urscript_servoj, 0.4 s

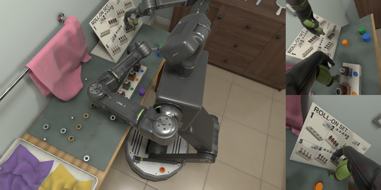R joints 58 105 -53 134 -113 69 -117, 351 -427 982, 0 1 -100, 91 -42 -1, 33, tips 15 23 124, 23 71 125, 6 71 125, -10 41 66, -21 39 60. L joints 79 -15 -88 105 47 -81 58, 269 -241 923, 8 3 -100, -51 86 -1, 20, tips 15 -22 124, 15 -72 126, 7 -43 74, -10 -40 66, -21 -39 60. Torso joints 380. Base. Camera 95 491 1836, 7 -49 -87, -97 -25 6
servoj([1.0103, 1.8309, -0.9283, 2.3381, -1.9672, 1.2115, -2.0428]) # right
rq_move(168) # right
set_thumb([0.015, 0.023, 0.124]) # right
set_index([0.023, 0.071, 0.125]) # right
set_middle([0.006, 0.071, 0.125]) # right
set_ring([-0.010, 0.041, 0.066]) # right
set_little([-0.021, 0.039, 0.060]) # right
servoj([1.3829, -0.2626, -1.5294, 1.8243, 0.8146, -1.4185, 1.0106]) # left
rq_move(201) # left
set_thumb([0.015, -0.022, 0.124]) # left
set_index([0.015, -0.072, 0.126]) # left
set_middle([0.007, -0.043, 0.074]) # left
set_ring([-0.010, -0.040, 0.066]) # left
set_little([-0.021, -0.039, 0.060]) # left
set_torso([0.380])
set_base([0.000, 0.000, 0.0000])

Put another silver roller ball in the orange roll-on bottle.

set_index([0.024, 0.070, 0.125]) # right
set_middle([0.006, 0.071, 0.126]) # right
set_ring([-0.010, 0.041, 0.065]) # right
set_little([-0.021, 0.039, 0.059]) # right
servoj([1.4421, -0.1152, -1.5482, 1.9008, 0.7958, -1.3159, 0.7988]) # left
rq_move(200) # left
set_index([0.015, -0.071, 0.126]) # left
set_little([-0.021, -0.039, 0.059]) # left
set_base([0.000, 0.000, 0.0001])
